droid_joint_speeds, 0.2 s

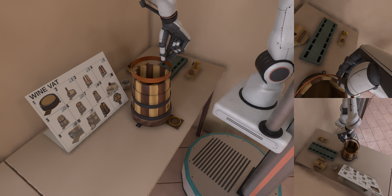R joints -41 4 102 -47 104 101, 440 260 1051, 0 31 -95, 0 -95 -31, 0, tips 22 59 174, 33 78 177, 9 78 176, -14 61 79, -32 59 72. Torso joints 483. Camera -69 865 1533, 53 -51 -68, -69 -72 0

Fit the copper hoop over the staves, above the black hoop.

[0.00, 0.00, 0.01, 0.01, -0.02, 0.01, 1.00, 0.000, 0.000, 0.000, 0.000, 0.000, 0.000, 0.000, 0.000, 0.000, 0.000, 0.000, 0.000, 0.000, 0.000, 0.000, 0.000]
